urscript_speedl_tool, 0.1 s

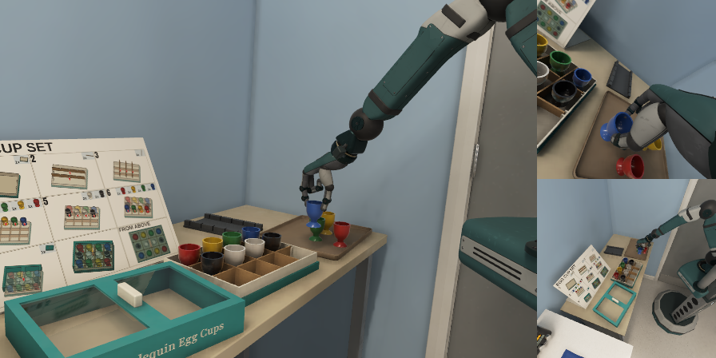R 131 226 1034, 0 100 0, -71 0 70, 23, tips 15 20 124, 15 71 125, 6 46 63. Base. Camera 354, 1 16 99, 100 -6 0

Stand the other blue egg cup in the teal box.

speedl(in_tool([0.253, -0.043, 0.000, 0.01, -0.01, -0.45]), a=5)
rq_move(234)
set_thumb([0.000, 0.000, 0.000])
set_index([0.000, 0.000, 0.000])
set_middle([0.000, 0.000, 0.000])
set_base([0.000, 0.000, 0.00])
